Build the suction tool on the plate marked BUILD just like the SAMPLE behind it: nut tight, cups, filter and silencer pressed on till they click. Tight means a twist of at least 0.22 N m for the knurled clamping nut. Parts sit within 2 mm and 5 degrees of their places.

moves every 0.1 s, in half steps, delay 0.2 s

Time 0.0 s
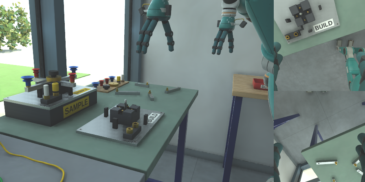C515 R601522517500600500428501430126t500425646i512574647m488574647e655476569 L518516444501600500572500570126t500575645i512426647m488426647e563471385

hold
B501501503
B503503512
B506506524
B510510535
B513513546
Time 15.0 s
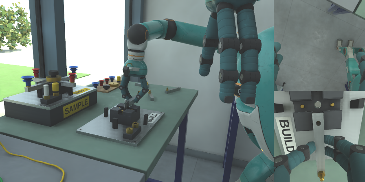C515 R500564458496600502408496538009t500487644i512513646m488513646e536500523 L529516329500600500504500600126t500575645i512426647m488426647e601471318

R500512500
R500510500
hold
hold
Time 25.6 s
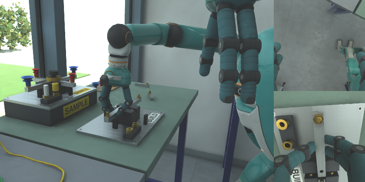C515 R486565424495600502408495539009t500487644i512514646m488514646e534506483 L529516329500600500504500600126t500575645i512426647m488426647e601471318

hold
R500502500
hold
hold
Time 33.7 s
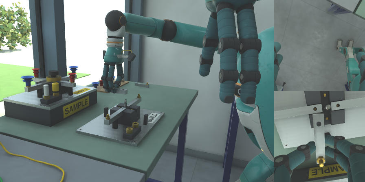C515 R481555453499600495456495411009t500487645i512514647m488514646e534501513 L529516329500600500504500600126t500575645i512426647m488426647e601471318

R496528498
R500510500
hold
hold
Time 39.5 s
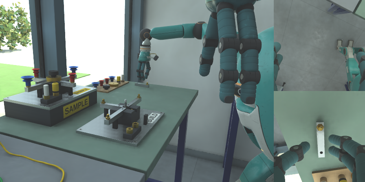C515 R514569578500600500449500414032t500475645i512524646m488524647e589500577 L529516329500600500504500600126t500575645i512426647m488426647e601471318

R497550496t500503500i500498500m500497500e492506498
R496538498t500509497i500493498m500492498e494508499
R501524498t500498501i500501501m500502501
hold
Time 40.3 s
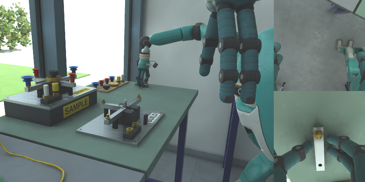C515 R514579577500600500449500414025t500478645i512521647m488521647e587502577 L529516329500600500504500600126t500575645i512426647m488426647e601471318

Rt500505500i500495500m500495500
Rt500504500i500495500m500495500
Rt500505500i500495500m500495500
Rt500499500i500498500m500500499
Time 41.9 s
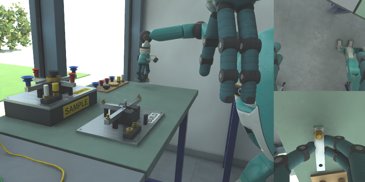C515 R514571577500600500449500414010t500487644i512513646m488513646e588500577 L529516329500600500504500600126t500575645i512426647m488426647e601471318

R498486481
R499472457500498500500
R499470428
R496476406500498500500
R494480385499496502500
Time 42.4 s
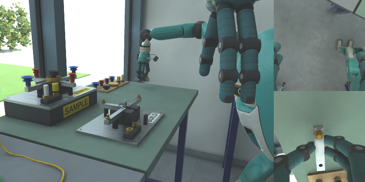C515 R514568573500600500450500413009t500487644i512513646m488513646e588500577 L529516329500600500504500600126t500575645i512426647m488426647e601471318

R495484374497496501500
R495486369e457500483
R495488369498496499500e446496474
R494486371
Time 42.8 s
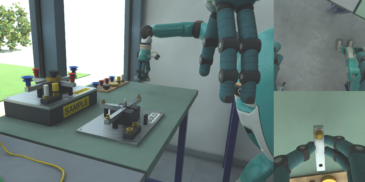C515 R513564550499600499452499412009t500487644i512513646m488513646e584499575 L529516329500600500504500600126t500575645i512426647m488426647e601471318

R494486371497496501500
R495486369497496501500
R497488370497496501500
R495488369497496501500
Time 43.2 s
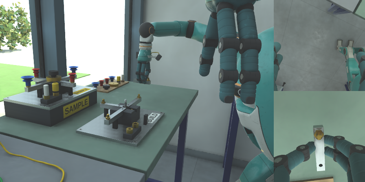C515 R512561522499600499454498411009t500487644i512513646m488513646e571499569 L529516329500600500504500600126t500575645i512426647m488426647e601471318

R495486369497496501500e425496430
R494486371498496499500e426494420
R494486371497496501500e432494414
R497488370497496501500e437496407
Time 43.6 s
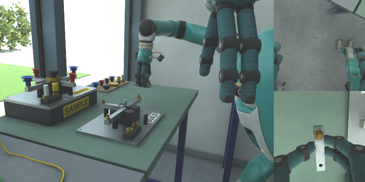C515 R511558494498600498457497410009t500487644i512513646m488513646e555500556 L529516329501600500504500600126t500575645i512426647m488426647e601471318

R495486369497496501500e444492399
R495490369
R495492374497496501500
R497506384
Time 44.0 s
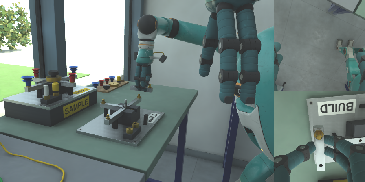C515 R510556465499600497459497409009t500487644i512513646m488513646e541499536 L529516329501600500504500600126t500575645i512426647m488426647e601471318

R497518400
R499534436499498502500
R498542472
R499530493
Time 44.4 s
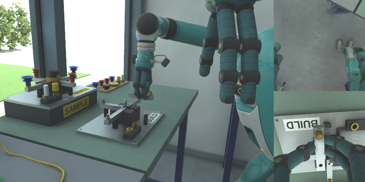C515 R509556443499600496461496408009t500487644i512513646m488513646e534500514 L529516329501600500504500600126t500575645i512426647m488426647e601470318

Rt500529483i500475487
hold
R500500500
Re501494503
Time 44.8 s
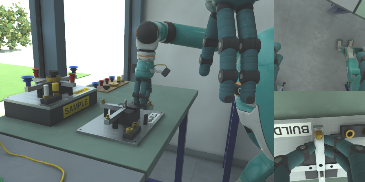C515 R509562437498600496462495408009t500487644i512513646m488513646e533504511 L529516329500600500504500600126t500575645i512426647m488426647e601470318

R497502501
R496502500500502500500
R498506499
R500510500
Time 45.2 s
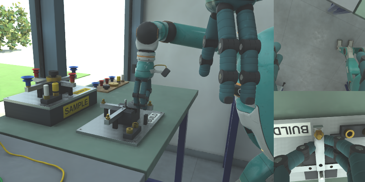C515 R508563437498600496462495408009t500487644i512513646m488513646e533503511 L529516329500600500504500600126t500575645i512426647m488426647e601471318

R500510500
R500510500
R500512500
R500512500
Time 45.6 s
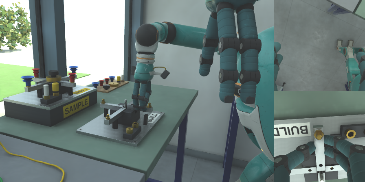C515 R508565437498600496461495408009t500487644i512513646m488513646e533504511 L529516329500600500504500600126t500575645i512426647m488426647e601471318

R500510500
R500510500
hold
hold
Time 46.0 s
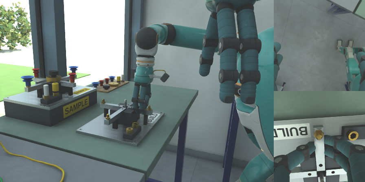C515 R508567437498600496461495408009t500487644i512513646m488513646e533505511 L529516329500600500504500600126t500575645i512426647m488426647e601471318

hold
Rt500515493i500487494m500487494
Rt500501500i500499500m500499500
Rt500499500i500501500m500501500
Rt500497500i500503500m500503500
R500502500
hold
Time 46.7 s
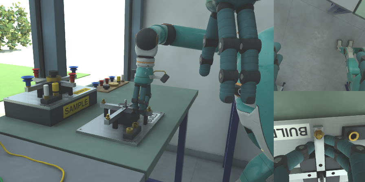C515 R508567437498600496461495408013t500484645i512515647m488515647e533506511 L529516329500600500504500600126t500575645i512426647m488426647e601471318

hold
Ri500502500m500502500
R500490500t500496500i500505500m500505500
R500470500t500495501
R500450500
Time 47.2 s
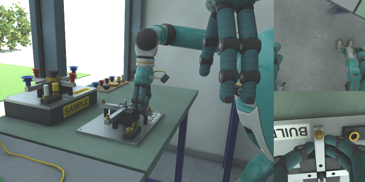C515 R508568437498600496461495408017t500483644i512517646m488517646e533506511 L529516329500600500504500600126t500575645i512426647m488426647e601471318

R500438500503500499500
R500438500505500498500e505464487
R501448498506500496500t500499500e505466482
R501466498506500496500e505476487
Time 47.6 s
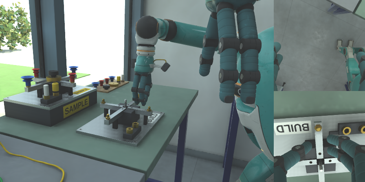C515 R508558437498600496461496408026t500478645i512521646m488521646e533501510 L529516329500600500504500600126t500575645i512426647m488426647e601471318

R500484500
hold
R500500500
hold
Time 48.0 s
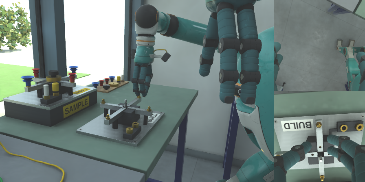C515 R508551437500600500461500408027t500477645i512521646m488521646e534496507 L529516329500600500504500600126t500575645i512426647m488426647e601471318

B504498500
B515495500
B530490499
B543486499
B548484499
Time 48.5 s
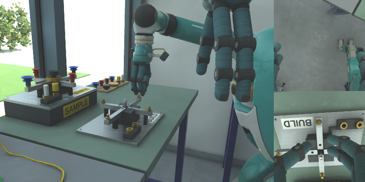C515 R505550438499600500461500408027t500477645i512521646m488521646e532496508 L526515331500600500504500600126t500575645i512426647m488426647e599471319

B545485500
B535488500
B519493500
hold
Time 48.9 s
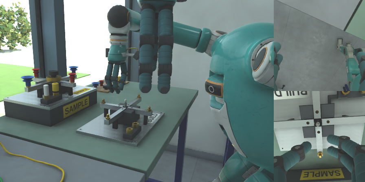C515 R484551446500600500461500408027t500477645i512521646m488521646e513496515 L505516339501600500505500600126t500575645i512426647m488426647e580471326

hold
hold
hold
hold
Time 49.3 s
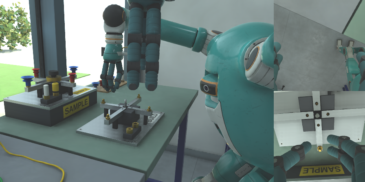C515 R483550447500600500461500408027t500477645i512521646m488521646e508496517 L503515340500600500505500600126t500575645i512426647m488426647e575471328

hold
hold
R499488520500498500500t500495500i500505500m500505500
R496480543500496500500t500487500i500513500m500513500
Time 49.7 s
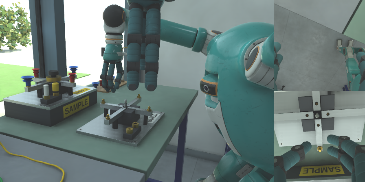C515 R482551447500600500461500408027t500477645i512521646m488521646e508496517 L503516340500600500505500600126t500575645i512426647m488426647e575471328

R494484573500492500500t500479500i500521500m500521500
R492494595500490500500t500482500i500518500m500518500
R490502612500488500500i500512500e524500598
R492508622500488500500
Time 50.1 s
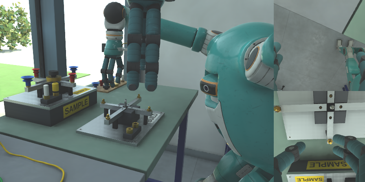C515 R482548458500600500465500406055t500463646i512535647m488535647e510495525 L503516340500600500505500600126t500575645i512426647m488426647e575471328

R491510628500486500500
R489508627502484501500
R489510627503484499500
R490510625501486498500e553504576
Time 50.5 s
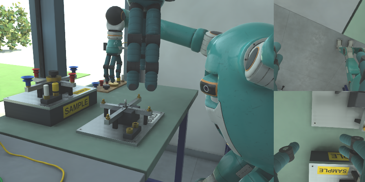C515 R479549484499600499474499403070t500456645i512543647m488543646e517497547 L503516340500600500505500600126t500575645i512426647m488426647e575471328

R490510625500486500500e558500572
R490510625500484500500e558500563
R491512628503484499500
R491510628502484501500
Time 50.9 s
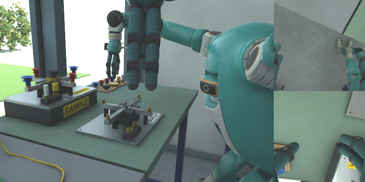C515 R478551508500600499483499401070t500455645i512543647m488543646e528498564 L503516340500600500505500600126t500575645i512426647m488426647e575471328

R490508625502484501500
R490510625500486500500
R489514624500486500500
R489518622502486501500
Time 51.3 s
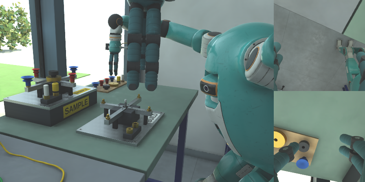C515 R475553539500600500497500400070t500455645i512543647m488543646e540500575 L503516340500600500505500600126t500575645i512426647m488426647e575471328

R491528610502488501500e521506515
R492536590502490501500e515506510
R495544558502492501500e506508505
R499546529
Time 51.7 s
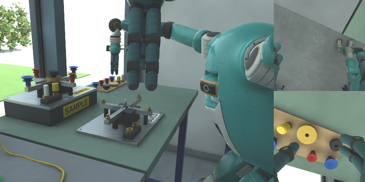C515 R473558564500600499506499400070t500455645i512543647m488543646e547502580 L503515340500600500505500600126t500575645i512426647m488426647e575471328

R498526508
R499508502
hold
hold
